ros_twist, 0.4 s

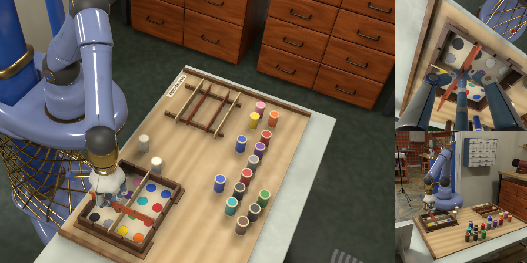R 392 -262 90, 1 0 -100, 0 100 0, 0, tips 0 -9 146, 6 5 144, -4 5 145. Base. Camera 849 -806 1172, -25 61 -75, 90 43 6

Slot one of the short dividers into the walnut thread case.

twist: {linear: {x: 0.000, y: 0.001, z: -0.024}, angular: {x: -0.04, y: -0.08, z: -0.03}}
gripper: {position: 0.029}
thumb: {thumb_x: 0.000, thumb_y: 0.000, thumb_z: 0.000}
index: {index_x: 0.000, index_y: 0.000, index_z: 0.000}
middle: {middle_x: 0.000, middle_y: 0.000, middle_z: 0.000}
cmd_vel: {linear: {x: 0.000, y: 0.000}, angular: {z: 0.000}}
